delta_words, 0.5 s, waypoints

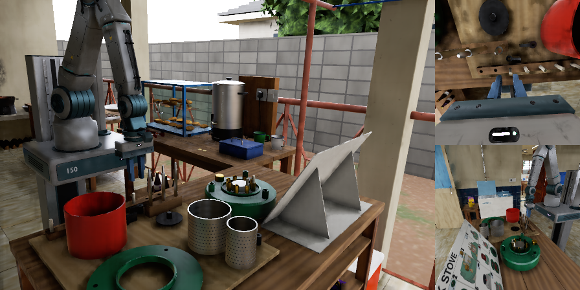R -251 351 914, 1 100 0, -70 1 -72, 24. Camera 1279, 1 26 97, 100 -2 0

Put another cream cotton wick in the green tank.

R left 11 down 61 away 2 tipleft 1
